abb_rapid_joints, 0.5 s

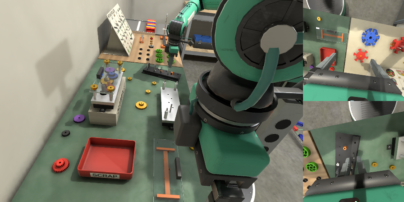R joints 64 68 -92 131 65 -77 66, 381 -293 95, 0 0 -100, -1 100 0, 22. L joints 6 98 -3 113 99 -90 23, 434 521 320, 0 0 -100, 0 100 0, 110. Torso joints 710. Base. Camera 519 657 552, -5 -79 -62, -99 -2 10
T_ROB_R: MoveAbsJ [63.9,68.2,-92.4,131.5,64.6,-77.2,65.7], vmax, fine, tool0;
T_ROB_R: g_MoveTo 21.8;
T_ROB_L: MoveAbsJ [6.4,98.4,-3.3,113.5,99.0,-89.5,22.7], vmax, fine, tool0;
T_ROB_L: g_MoveTo 110.0;
Set_torso [710.0];
Set_base [0.0,0.0,0.0];

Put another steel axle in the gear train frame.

T_ROB_R: MoveAbsJ [59.6,66.1,-94.2,127.9,59.5,-73.5,66.1], vmax, fine, tool0;
T_ROB_L: MoveAbsJ [6.5,98.5,-3.4,113.5,99.0,-89.5,22.8], vmax, fine, tool0;
